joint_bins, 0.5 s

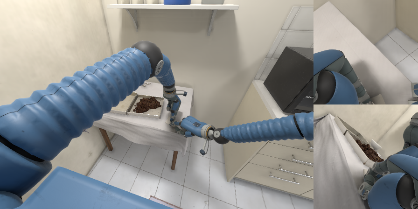R joints 87 22 44 90 -40 22 -50, 705 11 735, 30 22 -93, 49 80 35, 0, tips 56 124 151, 50 176 193, 9 64 103, -19 60 95. L joints 100 -16 -12 54 30 -37 -16, 793 105 779, -42 0 -91, -89 18 41, 0, tips 25 -61 199, 31 -83 200, 11 -72 102, -19 -68 91. Torso joints 303. Camera 100 24 1479, 74 22 -64, 29 -96 0

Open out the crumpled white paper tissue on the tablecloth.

128 128 128 128 128 128 128 1 128 128 128 128 128 128 128 128 128 128 128 128 137 128 135 146 131 147 120 16 127 145 130 125 107 130 128 129 140 128 131 139 128
